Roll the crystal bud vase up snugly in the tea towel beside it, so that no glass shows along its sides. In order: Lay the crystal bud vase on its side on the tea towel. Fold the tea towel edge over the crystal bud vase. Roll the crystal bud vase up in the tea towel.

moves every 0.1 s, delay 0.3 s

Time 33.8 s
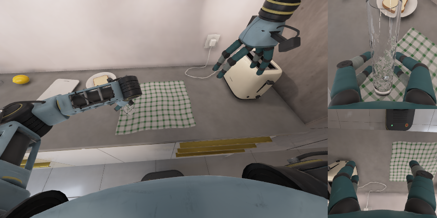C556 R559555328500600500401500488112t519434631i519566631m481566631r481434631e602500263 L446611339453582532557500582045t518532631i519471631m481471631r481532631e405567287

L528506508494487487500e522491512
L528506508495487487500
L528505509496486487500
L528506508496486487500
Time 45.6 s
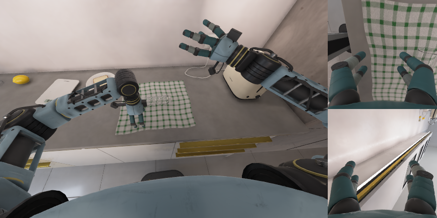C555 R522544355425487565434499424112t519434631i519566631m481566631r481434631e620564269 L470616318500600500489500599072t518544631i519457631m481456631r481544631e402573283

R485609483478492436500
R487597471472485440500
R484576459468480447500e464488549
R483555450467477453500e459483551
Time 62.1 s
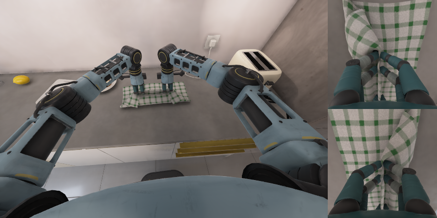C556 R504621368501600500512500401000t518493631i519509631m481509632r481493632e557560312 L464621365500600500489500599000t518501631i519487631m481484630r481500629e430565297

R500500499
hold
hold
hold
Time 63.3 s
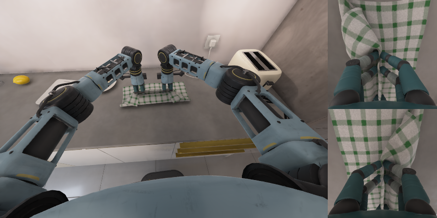C556 R504622369501600500512500401000t518493631i519509631m481509632r481493632e555560312 L464622366500600500488500599000t518501631i519487631m481484630r481500629e431565297

hold
R500500501t500516491i500477487m500477487r500524486 L500500499t500485491i500524488m500521491r500483489
R500500503t500508495i500486493m500486492r500514492 L500500501t500494495i500516493m500515495r500493495
R499500505t500498499i500499498m500499498r500500498 L500500503t500507499i500505498m500506499r500507500
R499500506t500493500i500505500m500505500r500493499 L500500504t500512500i500499500m500501501r500514502
R499498506t500492500i500507500m500506500r500492499 L500499505t500512501i500497501r500514502
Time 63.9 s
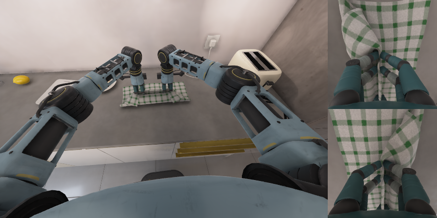C556 R504622370501600500512500401000t518493631i519509631m481509631r481493632e554560312 L464622366500600500488500599000t518502631i519487631m481485630r481501629e431565297

R500496505i500506501r500492500 L499497504i500496501
R500493503t500498500r500496500 L499492503t500503500r500504500
R500489502m500501500 L499488502
R500483500r500500501 L500483500t500499500r500499500
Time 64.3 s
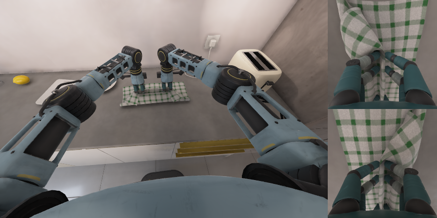C556 R504622372501600500512500401012t518485631i519514631m481514631r481486630e551560312 L464622368500600500489500599012t518515631i519487631m481486631r481514631e434564297

R501479498 L500479497
R501477495r500501500 L500477494
R502477492 L500477492
R501481492 L500481492
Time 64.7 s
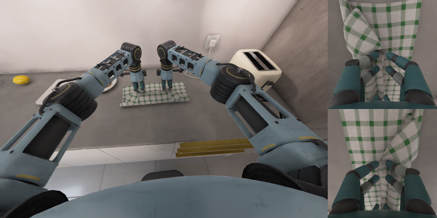C556 R503617373501600500512500401013t518485631i519515631m481515631r481485631e550558312 L464617369500600500488500599013t518515631i519485631m481486631r481515631e435562298

R501485492 L501486493
R501491494 L500491494
hold
hold
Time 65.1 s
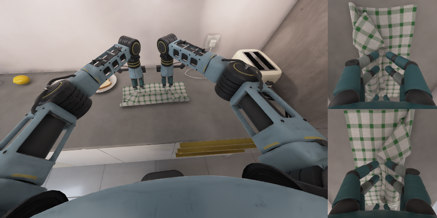C556 R504611371501600500512500401013t518485631i519515631m481515631r481486631e554556313 L464611368500600501488499599013t518514631i519485631m481486631r481514631e431560298

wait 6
Lt500497500i500500501m500500501r500500501
Lt500485500i500504502m500503502r500501504
Lt500467496i500503506m500502507r500500507
Lt500457488i500504507m500503507r500500507
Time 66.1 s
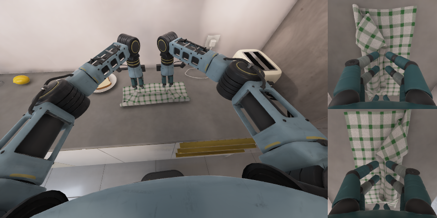C556 R504610371501600500512500401013t518485631i519515631m481515631r481486631e555555313 L464610367500600500488500599013t518514631i519485631m481486631r481514631e431560298

Lt500464485i500503506r500495504
Lm500503502
Lt500481487i500515499m500505500
Lt500485490i500516499m500504500r500496500
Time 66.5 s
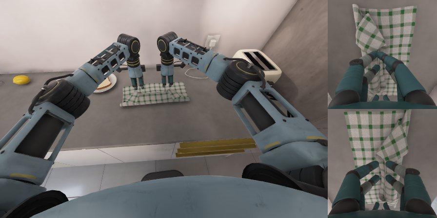C556 R504610371501600500512500401013t518485631i519515631m481515631r481486631e555555313 L464610367500600500488500599000t518487632i519477640m481488638r481516639e431560298

Li500518499m500500501r500497500
Rt500503501i500499501m500500501r500500501 Lt500484489r500499500
Rt500514501i500496502m500496502r500504502 Li500518499
Rt500532497i500501507m500501507r500498508 Lt500486490
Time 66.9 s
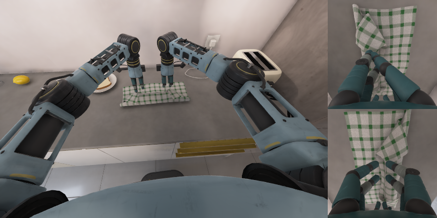C556 R504610371501600500512500401013t518485631i519515631m481515631r481486631e555555313 L464610367500600500488500599000t518481629i519470641m481492639r481510639e431560298

Rt500544487i500497507m500496507r500503508 Lt500485489m500499500
Rt500537484i500497506m500497506r500503506 Lt500486490
Rt500527484 Lm500498500
Rt500521485i500485499 Lt500484489
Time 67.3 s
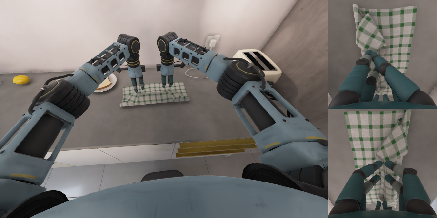C556 R504610371501600500512500401000t518504633i519516636m481514635r481486636e555555313 L464610367500600500488500599000t518481630i519471641m481490640r481510639e431560298

Rt500517488
Ri500482499 Lt500484489
R501498497502500501500r500499500 L501498498502500500500t500484489
R501496496505499501500t500515489 L501496497505501501500t500485490
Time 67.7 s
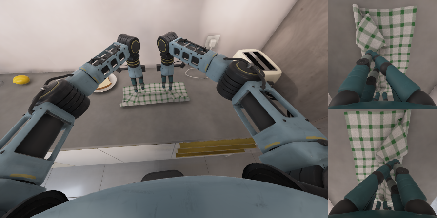C556 R504610371501600500512500401000t518519629i519530641m481511640r481489640e555555313 L464610367500600500488500599000t518482630i519471641m481488640r481510639e431560298

R501493495510499502500t500516488 L502493495510501501500t500484489
R500491494515498502500t500515489e530495499 L503491493515502501500t500486490
R499489493518498503500t500516488 L503489491518502501500t500485489
R499489491520497503500t500517488 L504490490520503502500t500485490
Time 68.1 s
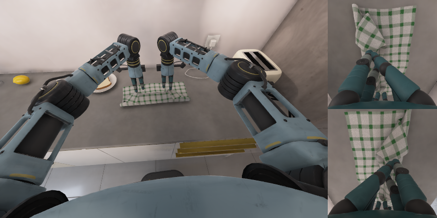C556 R504610370500600503513503401000t518519629i519530641m481511640r481489640e558555313 L465609367499600503489497599000t518481629i519471641m481488640r481510639e428561297

R499491491520497503500 L504492490520503502500e470504489
R499494491520497503500 L505494491521503501500
R498496492520497504500 L505495491521503501500t500484489
R497498492520497504500t500515490 L505497491521502501500t500485490
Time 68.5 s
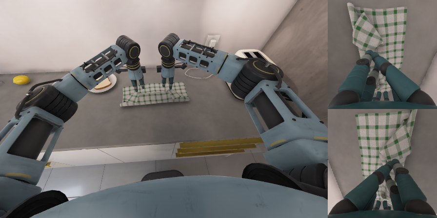C556 R504607369497597523515523404000t518519629i519529641m481511640r481489640e570554312 L466607365498597523492477597000t518481630i519471641m481488640r481510639e417563294

R497498491520498504500t500516488 L506498491521502501500t500485489
R497499491521498504500t500515490 L506500491520502501500t500486490
R497499490521498504500t500516488 L506500492520503501500t500485489
R496500491521497505500t500515489 L505500492521503500500t500485489
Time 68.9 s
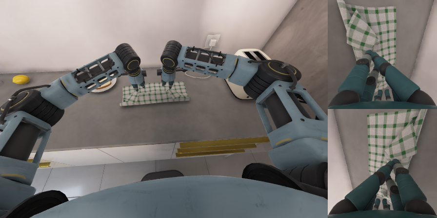C556 R503604368492589544516545412000t518519629i519530641m481511640r481489640e577554310 L467604363497589545495455589000t518481629i519470641m481488640r481510639e409564290

R495501490520497505500t500517488 L506500492521503500500
R495501490520497505500t500516489 L505501492521502500500t500484489
R495501491521498505500 L506501493521502500500
R495501491521498505500t500515490e505510496 L506502493521502500500
